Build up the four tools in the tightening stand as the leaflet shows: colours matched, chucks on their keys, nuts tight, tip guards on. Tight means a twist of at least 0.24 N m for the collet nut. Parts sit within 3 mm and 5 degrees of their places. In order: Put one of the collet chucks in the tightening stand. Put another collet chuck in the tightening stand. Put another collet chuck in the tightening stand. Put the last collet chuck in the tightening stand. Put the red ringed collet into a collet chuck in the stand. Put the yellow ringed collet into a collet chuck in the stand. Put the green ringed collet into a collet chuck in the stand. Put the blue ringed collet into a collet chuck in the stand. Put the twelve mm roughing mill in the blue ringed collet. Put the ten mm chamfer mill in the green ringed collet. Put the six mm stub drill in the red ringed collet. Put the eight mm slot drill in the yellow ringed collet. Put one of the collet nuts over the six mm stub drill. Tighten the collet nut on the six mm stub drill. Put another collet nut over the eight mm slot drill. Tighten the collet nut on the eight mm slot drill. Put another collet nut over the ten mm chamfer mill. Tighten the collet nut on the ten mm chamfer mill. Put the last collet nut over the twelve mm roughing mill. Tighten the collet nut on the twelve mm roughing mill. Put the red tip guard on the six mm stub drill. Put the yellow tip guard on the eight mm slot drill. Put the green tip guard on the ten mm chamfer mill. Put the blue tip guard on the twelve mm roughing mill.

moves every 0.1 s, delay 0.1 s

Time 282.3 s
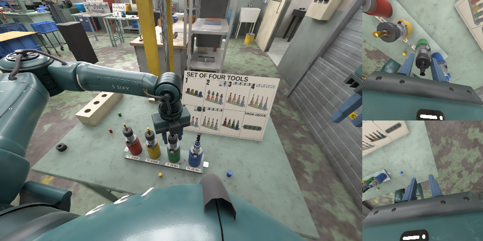C546 R598557303500600500595500469031e632526240 L491598319499600500586501551042e418535319 E512546

L501500500500444500500e500498500
L500500500500444500500
L500500500500443500500
L500500500501443500500
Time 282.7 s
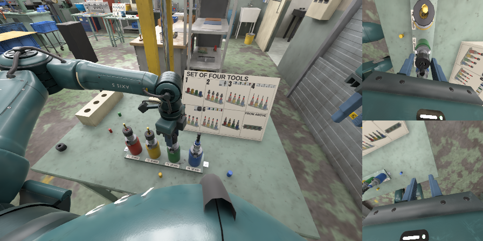C546 R598556303500600499595500469031e632525241 L492597318499600499520501598042e418534319 E512546

L500500500500444500500
L500500500500444500500e501497500
L500500500500443500500e501496500
L500500500500443500500e502497500
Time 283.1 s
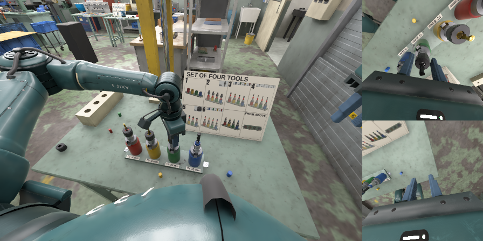C546 R598557303500600500595500469031e632526240 L492598318500600499441501581042e418534319 E512546

L500500500500444500500
L500500500500444501500
L500500500500444501500
L500500500500444500500
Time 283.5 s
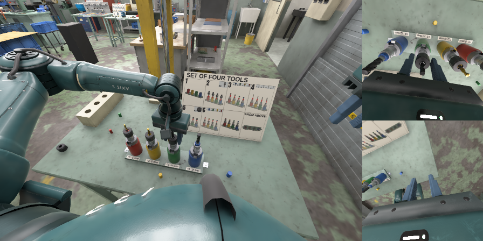C546 R598558303500600499595500469031e632526240 L493599318500600499401500511042e418535319 E512546

L500500500501443500500e500496499
L500500500500445500500
L501499500500452500500
L501499501500461500500
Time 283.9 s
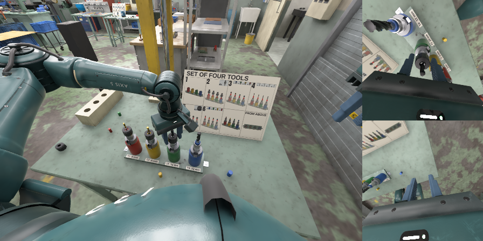C546 R598556303500600500595500469031e632525241 L493597319500600500427500432042e418532319 E512546

L500500500500478500500
L500500500500492500500
hold
L500500500500500500484
